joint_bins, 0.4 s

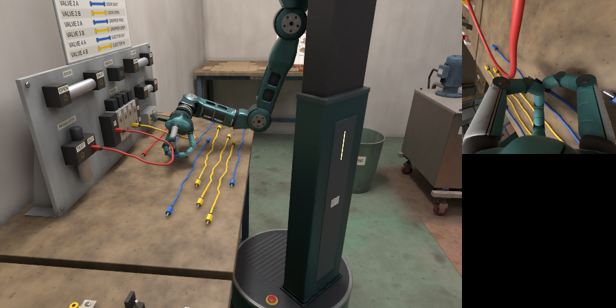R joints -47 10 99 82 -87 110, 179 417 846, -46 51 -73, 48 -55 -68, 5, tips 0 1 129, 13 8 137, -14 8 137. Torso joints 610. Base. Camera -690 864 1290, 71 -56 -42, -62 -78 -2

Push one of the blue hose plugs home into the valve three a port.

130 115 136 147 118 121 0 128 127 130 131 129 130 126 129 130 128 128 128 128
